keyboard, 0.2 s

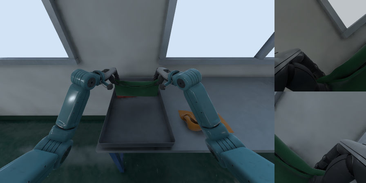R 109 309 467, -25 87 42, -20 -48 86, 3, tips 16 28 125, 21 47 125, 5 46 125. L -119 307 467, 25 87 43, -19 48 -86, 3, tips 16 -29 126, 21 -47 124, 3 -47 125. Base. Head 0 40. Camera 500, 0 64 77, 100 0 0

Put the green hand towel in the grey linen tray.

R> d1 f16 w26 i1 e1 x3 L> f16 w24 i1 q1 x3
